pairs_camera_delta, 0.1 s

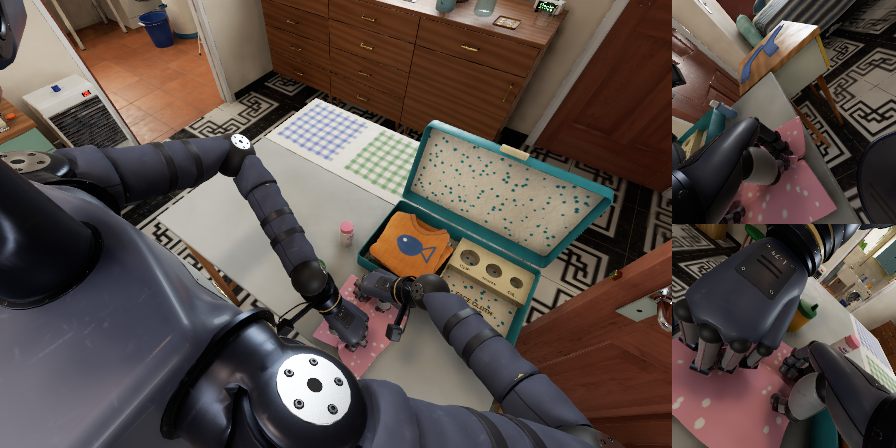R 90 203 772, 0 57 82, -80 -49 34, 33, tips 15 25 123, 21 73 124, 4 73 125, -12 69 121, -28 71 109. L 24 280 718, 1 58 81, -80 -48 35, 0, tips 12 -46 121, 21 -56 126, 2 -58 125, -13 -51 122, -27 -52 110. Base. Camera 765, -1 -58 -82

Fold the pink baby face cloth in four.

R: position x=+1 y=+1 z=+1 rotation rx=+1.0 ry=-1.2 rz=+0.8 grip=-33 thumb thumb_x=+4 thumb_y=+34 thumb_z=-12 index index_x=+0 index_y=-19 index_z=-4 middle middle_x=+1 middle_y=-12 middle_z=-3 ring ring_x=+0 ring_y=-1 ring_z=+0 little little_x=+0 little_y=-1 little_z=+0 | L: position x=+0 y=+1 z=+3 rotation rx=+0.2 ry=-0.3 rz=+0.1 thumb thumb_x=+8 thumb_y=-30 thumb_z=-18 index index_x=-2 index_y=+22 index_z=-10 middle middle_x=+2 middle_y=+13 middle_z=-6 ring ring_x=+0 ring_y=+0 ring_z=+0 little little_x=+0 little_y=+0 little_z=+0 | base forward=+0 left=+0 turn_left=+0.0
